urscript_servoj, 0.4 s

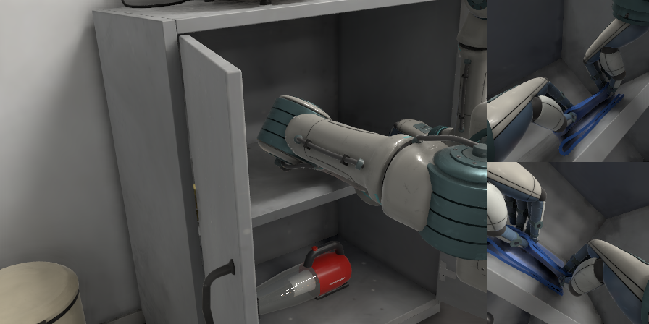R joints 134 3 -18 125 -33 83 -11, 575 -324 35, 66 -8 -75, 74 -10 67, 1, tips 16 38 123, 22 54 121, 4 53 123, -13 48 119, -28 50 106. L joints 95 1 55 88 -40 67 -65, 589 -224 44, 66 -47 -58, -47 34 -81, 1, tips 16 -40 123, 21 -59 122, 5 -54 125, -12 -49 120, -28 -51 106. Torso joints 377. Camera -177 673 492, 76 -54 -36, -60 -80 -7
servoj([2.3419, 0.0454, -0.3097, 2.1769, -0.5799, 1.4462, -0.1836]) # right
rq_move(253) # right
set_thumb([0.016, 0.038, 0.123]) # right
set_index([0.022, 0.054, 0.121]) # right
set_middle([0.004, 0.053, 0.123]) # right
set_ring([-0.013, 0.048, 0.119]) # right
set_little([-0.028, 0.050, 0.106]) # right
servoj([1.6597, 0.0216, 0.9626, 1.5404, -0.6916, 1.1660, -1.1311]) # left
rq_move(253) # left
set_thumb([0.016, -0.040, 0.123]) # left
set_index([0.021, -0.059, 0.122]) # left
set_middle([0.005, -0.054, 0.125]) # left
set_ring([-0.012, -0.049, 0.120]) # left
set_little([-0.028, -0.051, 0.106]) # left
set_torso([0.377])

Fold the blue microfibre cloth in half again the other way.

servoj([2.3570, 0.0439, -0.3137, 2.1867, -0.5817, 1.4395, -0.1803]) # right
rq_move(162) # right
set_thumb([0.015, 0.020, 0.122]) # right
set_index([0.021, 0.074, 0.123]) # right
set_middle([0.004, 0.072, 0.123]) # right
set_ring([-0.014, 0.074, 0.119]) # right
set_little([-0.028, 0.076, 0.108]) # right
servoj([1.6749, 0.0298, 0.9669, 1.5579, -0.6804, 1.1672, -1.1368]) # left
rq_move(160) # left
set_thumb([0.015, -0.020, 0.123]) # left
set_index([0.021, -0.075, 0.123]) # left
set_middle([0.004, -0.072, 0.124]) # left
set_ring([-0.013, -0.073, 0.120]) # left
set_little([-0.029, -0.073, 0.108]) # left
